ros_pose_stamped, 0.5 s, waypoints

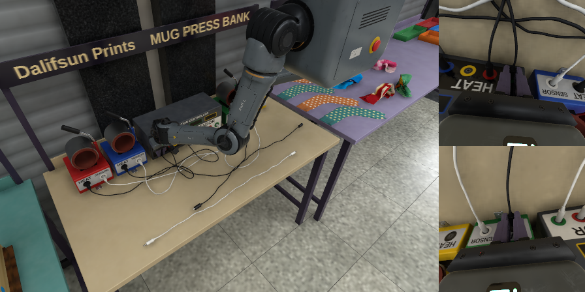R 462 -17 851, 25 0 -97, -1 100 0, 13. L 473 431 850, 36 0 -93, 0 100 0, 13. Base. Camera -450 789 1730, 59 -46 -66, -61 -79 0
right_pose: {position: {x: 0.4623, y: -0.0174, z: 0.8506}, orientation: {x: -0.004, y: 0.992, z: 0.001, w: 0.125}}
right_gripper: {position: 0.0130}
left_pose: {position: {x: 0.4726, y: 0.4313, z: 0.8499}, orientation: {x: 0.000, y: 0.983, z: 0.000, w: 0.183}}
left_gripper: {position: 0.0130}
base: {forward: 0.0000, left: 0.0000, turn_left: 0.000}

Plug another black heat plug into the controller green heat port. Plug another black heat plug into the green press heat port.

right_pose: {position: {x: 0.4615, y: -0.0176, z: 0.8505}, orientation: {x: -0.004, y: 0.992, z: 0.001, w: 0.125}}
right_gripper: {position: 0.0000}
left_pose: {position: {x: 0.4719, y: 0.4319, z: 0.8490}, orientation: {x: 0.000, y: 0.984, z: -0.001, w: 0.180}}
left_gripper: {position: 0.0280}
